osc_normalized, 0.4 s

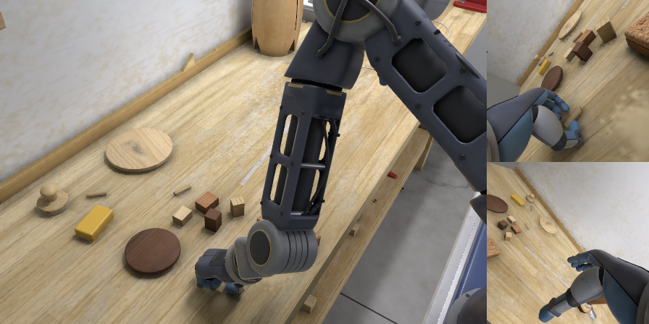R 558 -161 269, 0 0 -100, 100 0 0, 81, tips 13 -10 103, 18 89 104, 3 90 105, -11 90 102. L 604 191 1, 0 1 -100, -100 -9 0, 12, tips 14 -22 91, 14 -57 91, 5 -36 62, -9 -34 56. Camera 336 538 667, 41 -63 -66, -83 -56 2

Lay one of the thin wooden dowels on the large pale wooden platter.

[0.000, 0.000, 0.000, 0.000, 0.000, 0.000, -1.00, 0.000, 0.000, 0.000, 0.000, 0.000, 0.000, 0.000, 0.000, 0.000, 0.000, 0.000, 0.000, 0.006, -0.001, -0.017, 0.000, 0.000, 0.000, 0.70, 0.000, 0.000, 0.000, 0.000, 0.000, 0.000, 0.000, 0.000, 0.000, 0.000, 0.000, 0.000]
